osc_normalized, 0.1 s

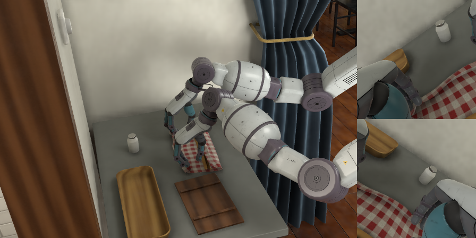R 852 -264 894, -7 -2 -100, 96 27 -7, 25, tips 22 35 153, 30 80 155, 6 81 155. L 805 -77 892, -7 -2 -100, -96 -28 7, 25, tips 22 -35 153, 30 -81 155, 6 -80 155. Base. Camera 653 1311 1912, 11 -85 -52, -99 -8 -9

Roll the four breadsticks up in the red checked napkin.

[-0.012, -0.004, -0.020, 0.003, -0.014, 0.007, 0.71, 0.000, 0.000, 0.000, 0.000, -0.006, 0.000, 0.000, -0.006, -0.003, -0.009, -0.004, -0.015, 0.005, -0.008, -0.007, 0.72, 0.000, 0.000, 0.000, 0.000, 0.006, 0.000, 0.000, 0.000, 0.000, 0.000, 0.000, 0.000]
